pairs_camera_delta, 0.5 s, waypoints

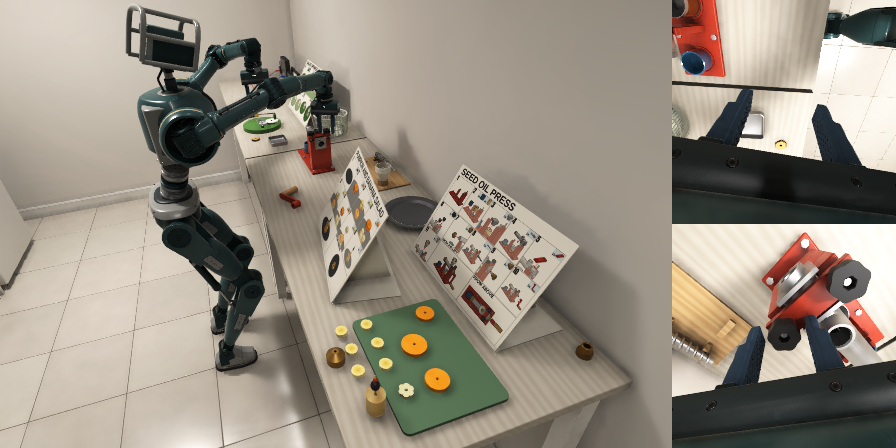R -39 -389 1695, 5 83 55, -97 -9 21, 42. L -322 -515 1699, 5 83 55, -99 13 -10, 62. Base. Camera 785, -5 -83 -55

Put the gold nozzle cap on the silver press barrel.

R: position x=-2 y=-16 z=-12 rotation rx=+0.0 ry=-0.7 rz=-0.5 | L: position x=+0 y=+0 z=+0 | base forward=+0 left=+0 turn_left=+0.0
